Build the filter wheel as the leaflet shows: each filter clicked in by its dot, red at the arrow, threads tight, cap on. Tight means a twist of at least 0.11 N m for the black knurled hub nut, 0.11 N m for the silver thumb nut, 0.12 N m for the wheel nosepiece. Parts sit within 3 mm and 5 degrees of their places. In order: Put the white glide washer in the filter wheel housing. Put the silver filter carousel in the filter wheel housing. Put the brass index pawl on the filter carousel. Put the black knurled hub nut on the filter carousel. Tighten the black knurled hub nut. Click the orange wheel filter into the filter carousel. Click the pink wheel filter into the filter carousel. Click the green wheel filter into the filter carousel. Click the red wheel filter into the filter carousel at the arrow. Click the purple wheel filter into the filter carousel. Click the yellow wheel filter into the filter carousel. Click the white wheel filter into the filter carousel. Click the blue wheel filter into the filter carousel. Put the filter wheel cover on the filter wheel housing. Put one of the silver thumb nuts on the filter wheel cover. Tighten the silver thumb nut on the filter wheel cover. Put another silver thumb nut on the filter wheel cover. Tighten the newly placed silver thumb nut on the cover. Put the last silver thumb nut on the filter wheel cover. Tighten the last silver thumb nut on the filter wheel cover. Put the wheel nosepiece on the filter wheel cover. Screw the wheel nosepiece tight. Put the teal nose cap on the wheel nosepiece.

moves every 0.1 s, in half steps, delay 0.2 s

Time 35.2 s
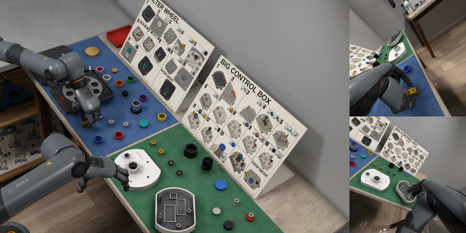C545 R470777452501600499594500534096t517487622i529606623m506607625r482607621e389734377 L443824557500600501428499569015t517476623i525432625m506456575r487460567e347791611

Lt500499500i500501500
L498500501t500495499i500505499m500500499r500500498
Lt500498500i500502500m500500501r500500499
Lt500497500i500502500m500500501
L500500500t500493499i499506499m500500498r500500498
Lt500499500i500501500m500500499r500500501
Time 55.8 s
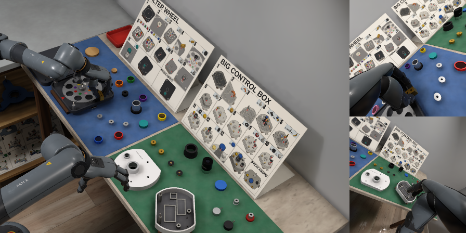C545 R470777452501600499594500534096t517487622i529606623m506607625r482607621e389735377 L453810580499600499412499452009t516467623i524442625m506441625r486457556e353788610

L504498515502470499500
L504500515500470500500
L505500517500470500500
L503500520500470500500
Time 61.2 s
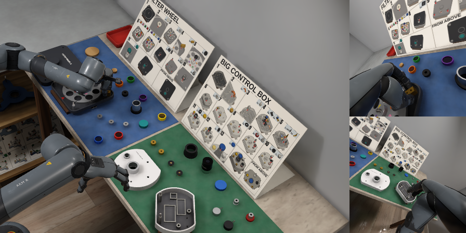C545 R470777452500600499594500534096t517487622i529606623m506607625r482607621e389734377 L456820594500600499488499401013t516468624i525440625m506439624r486457556e370791601

Lt500501500r500501505
Lt501500500r500503506
Li500498500r500502506
hold
hold
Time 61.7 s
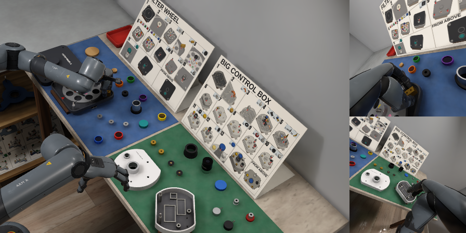C545 R470777451501600499594500534096t517487622i529606623m506607625r482607621e389734377 L456820594500600499488499401018t516471624i525436625m506436624r487459561e370791601

L499494502500502500500
L499486502500506500500
L501476502500508500500r500500501
L502468501500512500500t500501500m500499500r500500502
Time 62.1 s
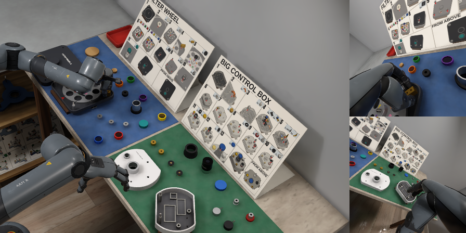C545 R470777451500600499594500534096t517487622i529606623m506607625r482607621e389734377 L456819594500600499488499401019t517471624i525435624m506436624r487460564e370791601

L504468501500518500500
L507472502500524500500i500499500e492478515
L510478506500528500500t500501500r500500501e488478516
L512482505500532500500t500501500i500499500m500499500e483482515
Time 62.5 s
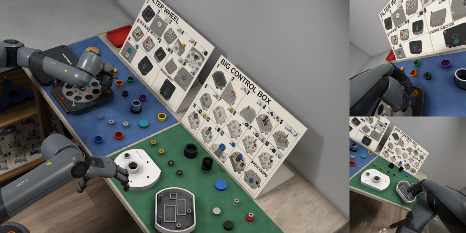C545 R470777451500600499594500534096t517487622i529606623m506607625r482607621e389734377 L457813594500600499478499402020t517471624i525435625m506435624r487460566e369789603

L512486505500534500500t500501500i500499500
L510488506500536500500t500502500i500499500m500498500
L511492503500536500500i500499500
L514494504499536498500t500502500i500498500m500498500
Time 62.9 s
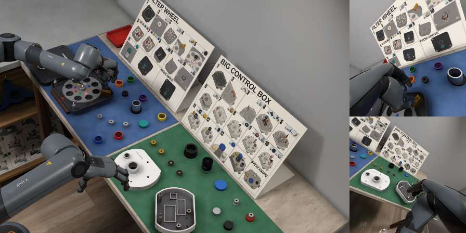C545 R470777452501600499594500534096t517487622i529606623m506607625r482607621e389734377 L459809595499600500456500410022t517472624i525434625m506434624r487460566e366784606

L514494506498536499500
L515492508500536500500t500501500i500498500m500498500
L517492508500536500500t500501500m500499500
L514494506500536500500t500502500i500499500m500499500
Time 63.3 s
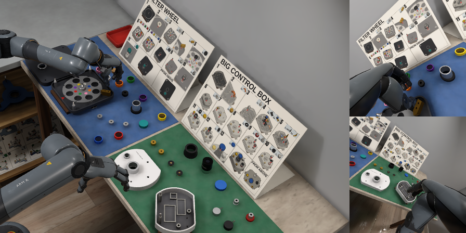C545 R470777452500600499594500534096t517487622i529606623m506607625r482607621e389734377 L462808596499600499433499425026t517475624i525432625m506432624r487460566e362783609

L512494505499534498500
L510494506499528498500t500501500
L507496504500520500500
L505498503500514500500
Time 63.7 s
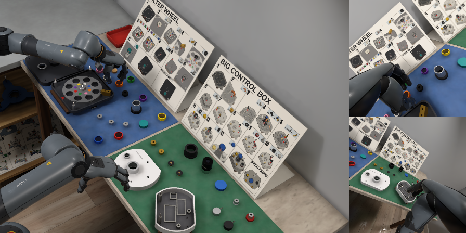C545 R470777451500600499594500534096t517487622i529606623m506607625r482607621e389734377 L465806598499600500416499446029t517476624i526431625m506431624r487460566e359781610

L502498499
hold
hold
hold
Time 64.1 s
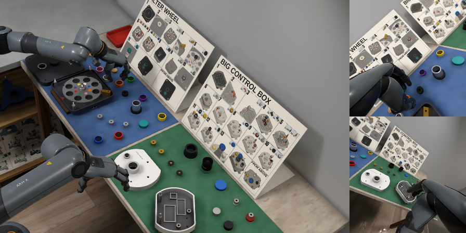C545 R470777452500600499594500534096t517487622i529606623m506607625r482607621e389734377 L466806598499600500410499456029t516476624i526430625m506430624r487460566e359781611

L500500500t500501500i500498500
Lt500509501i501489502m500507496
Lt500521502i502477502m500521478
Lt501530499i503471499m500522464
Lt500527497i502477497m500515461
Lm500505475
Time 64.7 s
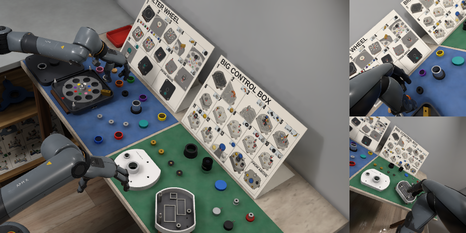C545 R470777452500600499594500534096t517487622i529606623m506607625r482607621e389734377 L466806598499600500410499455040t516486625i527418627m506441616r487460566e359781611

Lt500507498m500501489
Lm500501495
hold
L500500500500502500500t500490501i499504501m500500499
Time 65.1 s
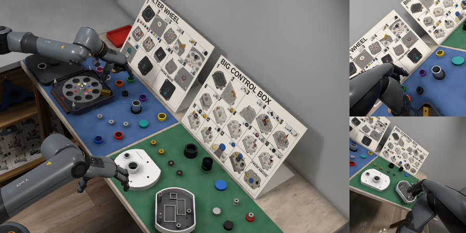C545 R470777452500600499594500534096t517487622i529606623m506607625r482607621e389734377 L466806598499600500410499455070t516512622i529395624m506456577r487460566e359781610

L502500499500504500500t500484502i499509501
L502502499500508500500t500484501i499511501
L504502499498514501500t500487500i499512500
L507502502498518501500t500488500i499511500
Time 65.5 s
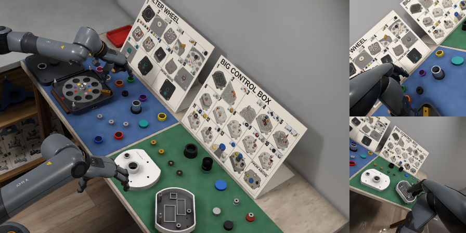C545 R470777452501600499594500534096t517487622i529606623m506607625r482607621e389734377 L466806598499600500410499457059t517503623i528400625m506456575r487460566e359781610

L509502504500522500500t500487500i499511500
L509504504500528500500t500494500i499511500
L509504504500530500500t500497500i499511500e497492503
L509504504499532498500i500505500e499492502
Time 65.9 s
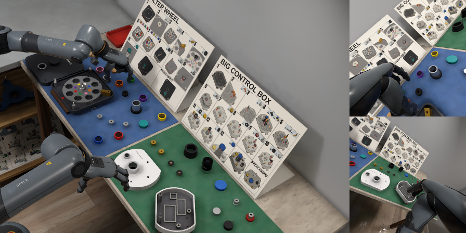C545 R470777452501600499594500534096t517487622i529606623m506607625r482607621e389734377 L468806599499600500405499469035t517487624i527415625m506456575r487460566e358780611

L509506504499532498500i500504500e501496502
L507506504500532500500t500498500
L509506504500532500500t500499500i500504500m500500499
L511506501500532500500t500494500i499507499m500500497r500500498
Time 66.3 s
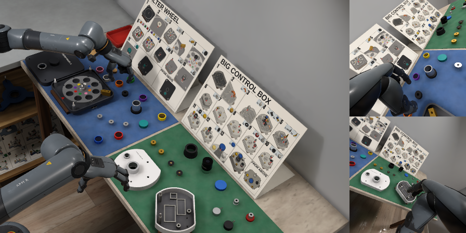C545 R470777451501600499594500534096t517487622i529606623m506607625r482607621e389734377 L470807599499600500400499493027t517484624i526425625m506456575r487460566e358779611

L509512504500532500500t499500500i500500499m500501500r500500501
L509514504500530500500t500499500i500497500m500500501r500500501
L509514504500528500500t500501500
L507516504500526500500
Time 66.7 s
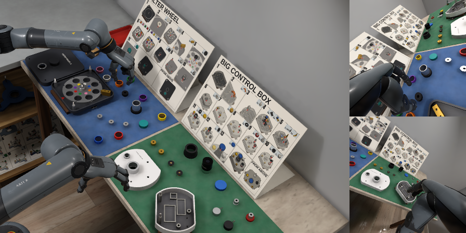C545 R470777451501600499594500534096t517487622i529606623m506607625r482607621e389735377 L472809600499600500401499517021t517480624i526430624m506456574r487460566e361779610

L507520504500524500500
L505524505500522500500
L504532501500516500500
L502536501500512500500
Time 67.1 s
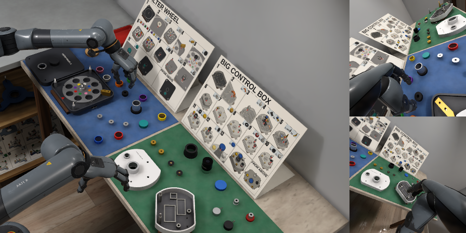C545 R470777452501600499594500534096t517487622i529606623m506607625r482607621e389735377 L474813601499600500407499536023t517481624i526426625m506456575r487460567e365780608

L500536500500508500500
L500532500500504500500
L499526498500504500500
L500520500
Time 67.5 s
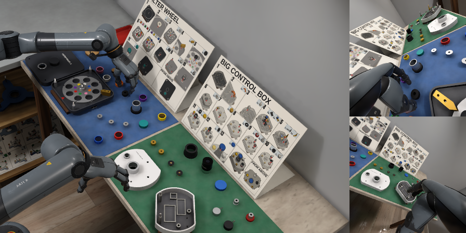C545 R470777452501600499594500534096t517487622i529606623m506607625r482607621e389735377 L475820601499600500411499546023t517481624i526426625m506456575r487460567e367782606

L498514501500502500500
L498508501
hold
hold
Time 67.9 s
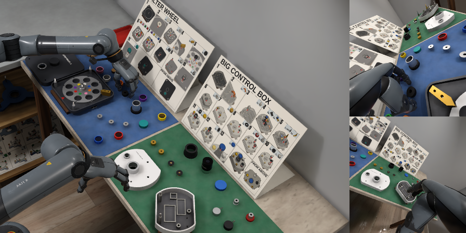C545 R470777452500600499594500534096t517487622i529606623m506607625r482607621e389735377 L474825601499600500412499548023t517481624i526426625m506456575r487460567e367784606

Lt500498500i500502500
Lt500492500i499507500
Lt500488500i499512500
Lt501495499i500504499m500500499r500500499
Lt500501500i500502500m500501500r500500499
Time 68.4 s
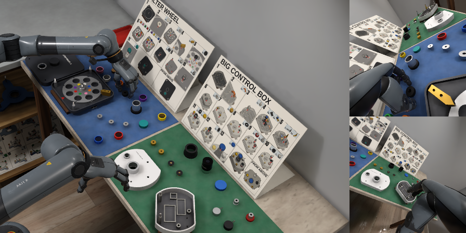C545 R470777452500600499594500534096t517487622i529606623m506607625r482607621e389735377 L474825601499600500412499548016t517476624i526431625m506456575r487460567e367784606

Lt500498499i499504499
Lt500493499i499509499m500500498r500500498
Lt501492499i500509498m500500497r500500497
Lt501492499m500500497r500500497
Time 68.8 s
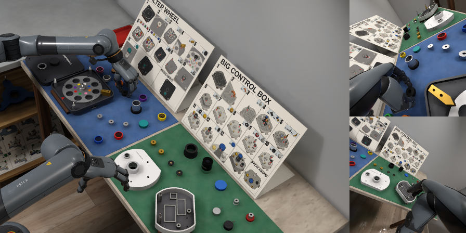C545 R470777452500600499594500534096t517487622i529606623m506607625r482607621e389735377 L474825601499600500412499548011t517474623i525435625m506457575r487460566e367784606

Lt502491498m500500497r500500497
Lm500500497r500500497
Li499508498m500500497r500500497
hold
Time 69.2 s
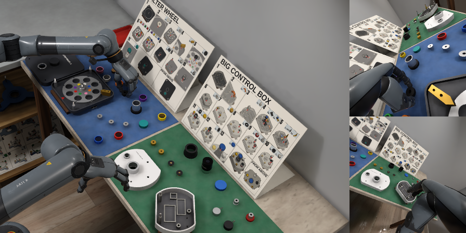C545 R470777452500600499594500534096t517487622i529606623m506607625r482607621e389735377 L474825601499600500412499548010t516473624i525436625m506456571r487460562e367784606

Lm500500497r500499497
L501496502
L501488502i499509497m500500497
L502476499m500500497r500499499
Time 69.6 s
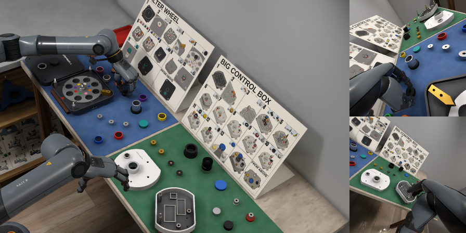C545 R470777452501600499594500534096t517487622i529606623m506607625r482607621e389735377 L474825601499600500412499548010t516472623i525436625m506456567r487459558e367784606

L501468498
L501456498
L499450498m500499499r500499499
L485444498e487474514
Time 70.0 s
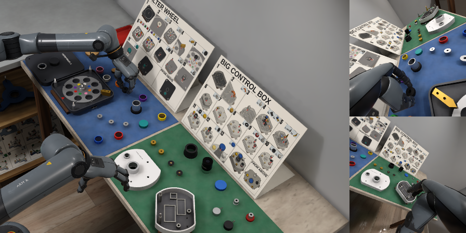C545 R470777452500600499594500534096t517487622i529606623m506607625r482607621e389735377 L475820601499600500412499548010t516473623i525436625m506456564r487458557e368783606

L464444498
L439460498
L424480496
L418494496
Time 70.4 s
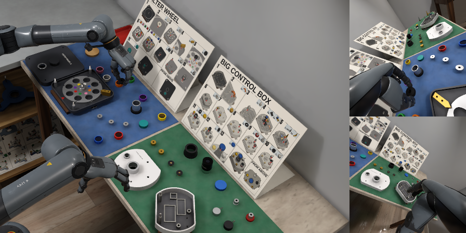C545 R470777451500600499594500534096t517487622i529606623m506607625r482607621e389735377 L470808601499600501412499548010t516473623i525436625m506455563r486457556e365778609

L418498496
L422502497
L428502495
L437502497
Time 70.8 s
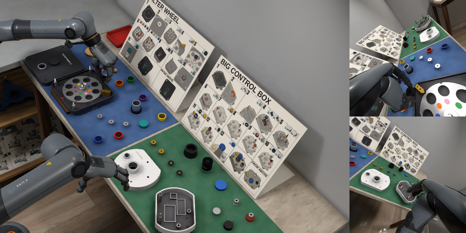C545 R470777452500600499594500534096t517487622i529606623m506607625r482607621e389735377 L452807600499600501412499548010t516473623i525436625m506455563r486457556e347777615

L441500498
L449502498
L460508497
L472512497
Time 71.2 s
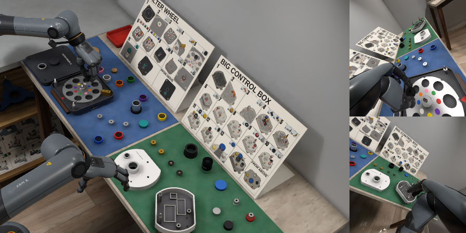C545 R470777452500600499594500534096t517487622i529606623m506607625r482607621e389735377 L438807599499600501412499548010t516473623i525436625m506455563r486457556e332773617

L485516498e481486499
L494514500e494492500
L498512501
hold
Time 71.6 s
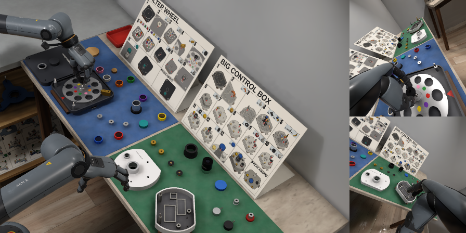C545 R470777452501600499594500534096t517487622i529606623m506607625r482607621e389734377 L433810599499600500412499548010t516473623i525436625m506455563r486457556e325769617

L500502500
hold
hold
hold
L502500499
